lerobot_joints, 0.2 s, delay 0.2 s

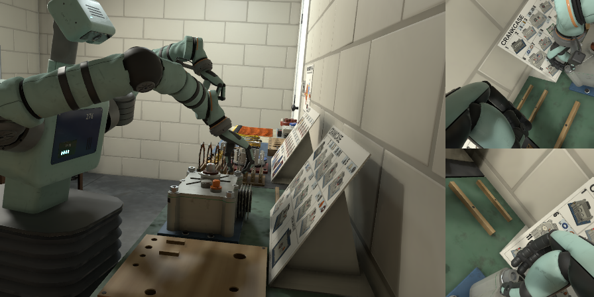R joints 127 10 -97 75 102 -73 106, 495 194 984, 0 0 -100, 97 24 0, 22, tips 13 22 105, 18 57 105, 4 57 105. L joints 86 129 -49 128 139 -77 41, 363 359 1143, 0 0 -100, -98 19 0, 0, tips 18 -37 67, 14 -40 105, 5 -37 62. Torso joints 202. Camera 741 -872 1241, -26 95 -18, 96 28 6
{"right_j1.pos": 127.3, "right_j2.pos": 9.5, "right_j3.pos": -97.2, "right_j4.pos": 75.2, "right_j5.pos": 101.7, "right_j6.pos": -72.7, "right_j7.pos": 105.9, "right_grip.pos": 28, "right_thumb_x.pos": 12.6, "right_thumb_y.pos": 22.0, "right_thumb_z.pos": 104.9, "right_index_x.pos": 17.6, "right_index_y.pos": 56.8, "right_index_z.pos": 105.1, "right_middle_x.pos": 3.7, "right_middle_y.pos": 57.3, "right_middle_z.pos": 105.2, "left_j1.pos": 86.1, "left_j2.pos": 129.4, "left_j3.pos": -48.9, "left_j4.pos": 128.4, "left_j5.pos": 138.6, "left_j6.pos": -77.4, "left_j7.pos": 40.7, "left_grip.pos": 0, "left_thumb_x.pos": 17.9, "left_thumb_y.pos": -36.9, "left_thumb_z.pos": 67.4, "left_index_x.pos": 14.5, "left_index_y.pos": -39.9, "left_index_z.pos": 104.5, "left_middle_x.pos": 4.9, "left_middle_y.pos": -36.8, "left_middle_z.pos": 62.5, "t1.pos": 201.6}

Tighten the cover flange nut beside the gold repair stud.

{"right_j1.pos": 125.5, "right_j2.pos": 11.0, "right_j3.pos": -96.0, "right_j4.pos": 76.2, "right_j5.pos": 99.2, "right_j6.pos": -70.0, "right_j7.pos": 100.4, "right_grip.pos": 29, "right_thumb_x.pos": 12.7, "right_thumb_y.pos": 21.9, "right_thumb_z.pos": 105.0, "right_index_x.pos": 17.8, "right_index_y.pos": 57.6, "right_index_z.pos": 105.5, "right_middle_x.pos": 3.8, "right_middle_y.pos": 57.4, "right_middle_z.pos": 104.8, "left_j1.pos": 86.1, "left_j2.pos": 129.3, "left_j3.pos": -48.8, "left_j4.pos": 128.4, "left_j5.pos": 138.6, "left_j6.pos": -77.4, "left_j7.pos": 40.9, "left_grip.pos": 0, "left_thumb_x.pos": 17.9, "left_thumb_y.pos": -36.9, "left_thumb_z.pos": 67.5, "left_index_x.pos": 14.2, "left_index_y.pos": -40.4, "left_index_z.pos": 104.8, "left_middle_x.pos": 4.9, "left_middle_y.pos": -37.1, "left_middle_z.pos": 62.2, "t1.pos": 201.6}
